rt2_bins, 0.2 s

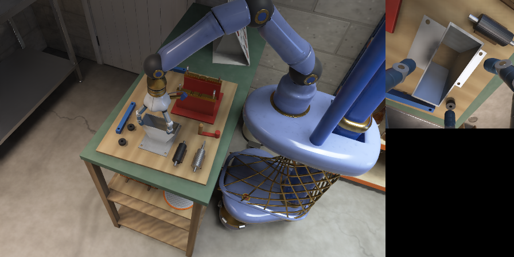R 503 298 127, 0 1 -100, -2 100 1, 104, tips 0 -60 147, 52 30 147, -52 30 146. Base. Camera 196 891 938, 17 -59 -79, -93 -35 6

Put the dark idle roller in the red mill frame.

0 125 130 131 128 128 136 69 128 129 128 128 128 128 129 127 128 128 128 128
